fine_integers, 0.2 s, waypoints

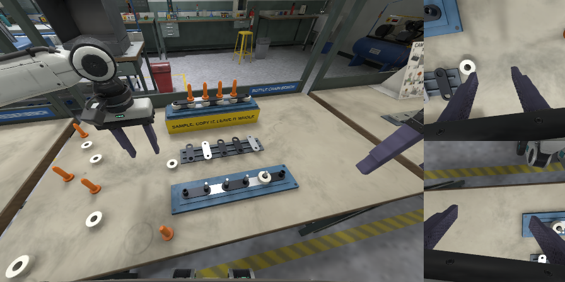R 315 -389 198, 0 0 -100, 0 100 0, 128. L 434 211 106, 0 -1 -100, -21 98 -1, 60. Base. Camera 150 0 448, 69 0 -72, 0 -100 0
31504,-38948,19794,2,-31415,-23,12800,43395,21100,10569,-3252,31240,-107,5990,0,0,0

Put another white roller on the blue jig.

31508,-38941,19829,3,-31416,-11,12800,44087,26118,10450,-3275,31241,-11,5695,0,5,3
